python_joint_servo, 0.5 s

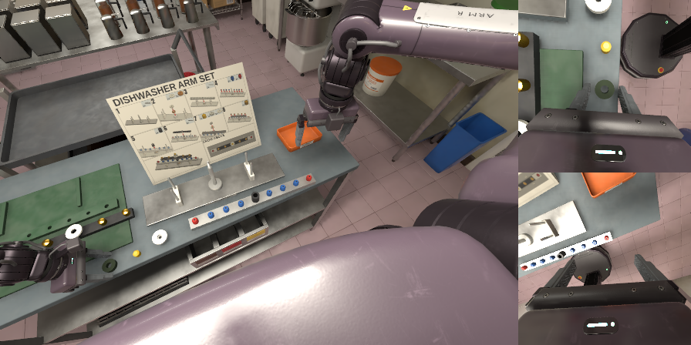R joints 122 68 -123 114 -83 9 148, 419 -331 1023, -1 0 -100, -26 -97 0, 110. L joints 83 72 -124 97 -41 14 -156, 388 327 807, 0 -38 -93, -100 0 0, 52. Torso joints 782. Base. Camera 119 -27 1479, 49 -21 -85, -39 -92 0
right.servo_j([2.128, 1.187, -2.150, 1.991, -1.441, 0.160, 2.585])
right.gripper.move(0.110)
left.servo_j([1.453, 1.257, -2.163, 1.693, -0.715, 0.240, -2.728])
left.gripper.move(0.052)
torso.move(0.782)
base.move(0.000, 0.000, 0.000)

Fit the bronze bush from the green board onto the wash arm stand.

right.servo_j([2.128, 1.187, -2.150, 1.992, -1.442, 0.160, 2.586])
left.servo_j([1.522, 1.376, -2.120, 1.719, -0.807, 0.256, -2.685])
